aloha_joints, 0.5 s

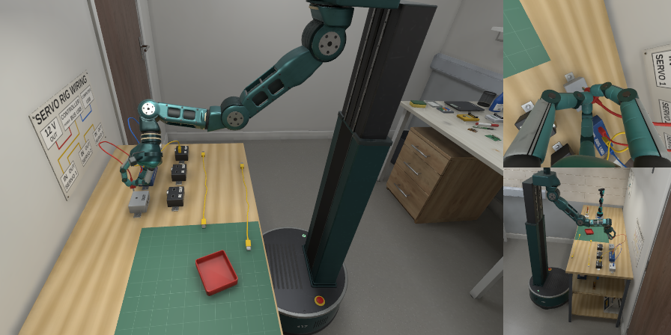R joints -5 42 57 39 -98 46, 654 147 122, 45 20 -87, 67 -72 18, 4, tips 0 1 141, 13 7 150, -13 8 150. Torso joints 686. Base. Camera 324 857 701, -6 -82 -57, -100 3 6
[-0.096, 0.734, 0.992, 0.681, -1.715, 0.804, 0.03, 0.000, 0.001, 0.141, 0.013, 0.007, 0.150, -0.013, 0.008, 0.150, 0.686, 0.000, 0.000, 0.000]

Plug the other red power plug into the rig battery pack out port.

[-0.155, 0.617, 1.112, 0.288, -1.666, 0.410, 0.11, 0.000, 0.001, 0.142, -0.023, -0.009, 0.118, 0.023, -0.009, 0.117, 0.686, 0.000, 0.000, 0.000]
